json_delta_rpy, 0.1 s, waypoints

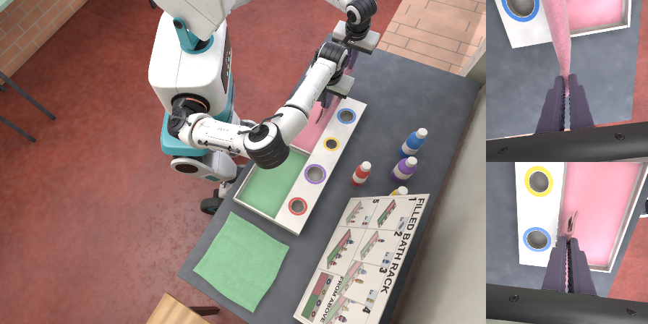R 466 -85 165, 7 14 -99, -88 47 0, 4. L 551 75 167, 7 14 -99, -88 48 0, 7. Base. Camera 326 -702 1063, -12 41 -91, 99 6 -11

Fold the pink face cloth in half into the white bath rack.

{"right": {"position": {"x": -31.6, "y": -74.0, "z": -6.0}, "rotation": {"roll": -0.2, "pitch": 0.5, "yaw": 1.0}}, "left": {"position": {"x": -33.8, "y": -70.2, "z": -6.0}, "rotation": {"roll": -0.4, "pitch": -0.1, "yaw": 0.9}, "grip": 0.05}, "base": {"forward": 0.4, "left": 0.0, "turn_left": 0.0}}
